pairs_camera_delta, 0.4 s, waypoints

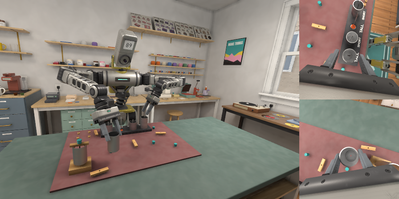R -156 157 597, 35 93 -9, -59 14 -80, 52. L -29 81 932, -51 86 0, -38 -22 90, 60. Base. Camera 1269, 6 -97 -22

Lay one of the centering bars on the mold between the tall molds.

R: position x=-17 y=-76 z=+67 rotation rx=+1.4 ry=-23.5 rz=-5.4 grip=-6 | L: position x=+72 y=+49 z=-27 rotation rx=-0.4 ry=+8.5 rz=+1.9 grip=-23 | base forward=+0 left=+0 turn_left=+0.0
